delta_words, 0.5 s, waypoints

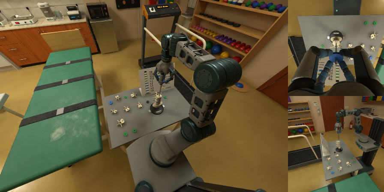R 131 468 515, 0 100 0, -92 0 40, 35, tips 0 -26 157, 27 0 157, 0 28 157, -27 0 157. Base. Head -22 52. Camera 858, 0 78 62, 100 0 0

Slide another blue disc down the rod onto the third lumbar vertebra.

R down 37 tipaway 0 close 15t500509497i487500495m498485494r516500493 B500500500
